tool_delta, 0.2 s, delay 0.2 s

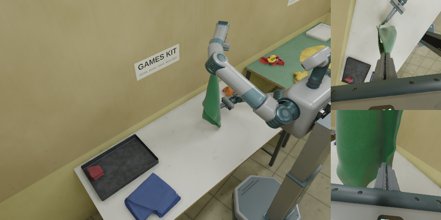R 321 1482 1507, -92 13 -38, -38 -1 92, 3. L 291 968 1425, -8 99 -9, 95 5 -32, 3. Base. Camera 1625, -4 70 72, 100 6 0

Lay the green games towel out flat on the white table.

R549507454498488497501 L490489506504506509497 B500500500
